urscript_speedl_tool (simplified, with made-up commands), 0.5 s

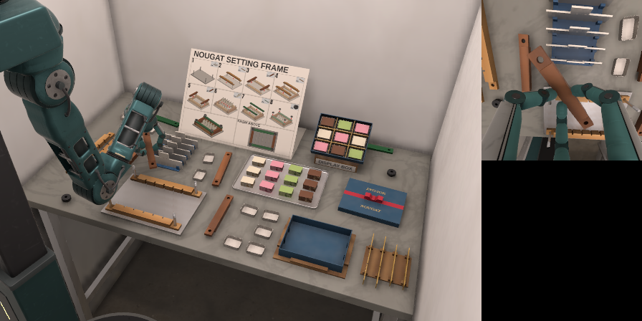R -295 905 1172, 3 100 8, 69 4 -72, 23, tips 0 -18 148, 23 13 151, -13 7 148. Base. Camera 1012, 0 63 78, 100 0 0

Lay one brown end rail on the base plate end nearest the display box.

speedl(in_tool([-0.001, -0.001, 0.000, 0.00, 0.00, 0.00]), a=5)
rq_move(243)
set_thumb([0.000, 0.000, 0.000])
set_index([0.000, 0.000, 0.000])
set_middle([0.000, 0.000, 0.000])
set_base([-0.163, 0.008, -0.200])
